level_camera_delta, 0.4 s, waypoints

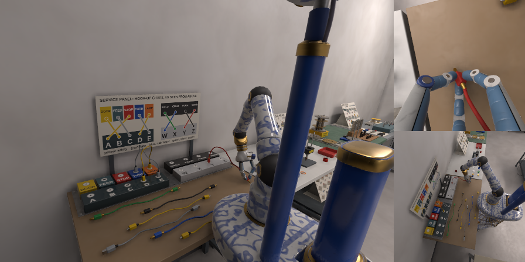R 312 579 1035, 20 91 -36, -97 24 6, 13, tips 0 -13 146, 13 7 146, -13 7 146. Base. Camera 611, 2 30 95, 100 -6 0

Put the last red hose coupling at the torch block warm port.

R484467525508505506488t500510495i485493492m514493492 B500500500
